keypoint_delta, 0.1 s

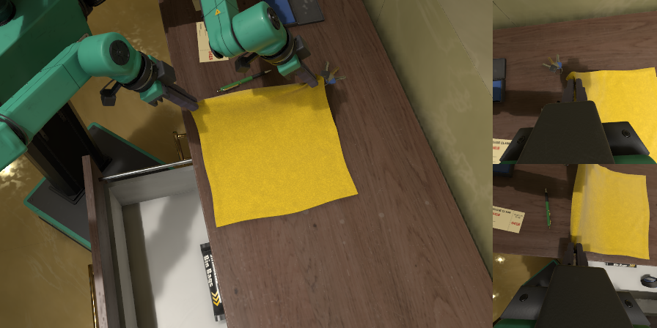R -107 810 526, 52 84 14, 24 1 -97, 4. L 144 812 588, 52 84 13, 23 0 -97, 4. Camera 1163, 1 90 43, 100 -1 0

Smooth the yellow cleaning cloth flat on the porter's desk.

R489475524502499494499499503 L490473522498500507500500498
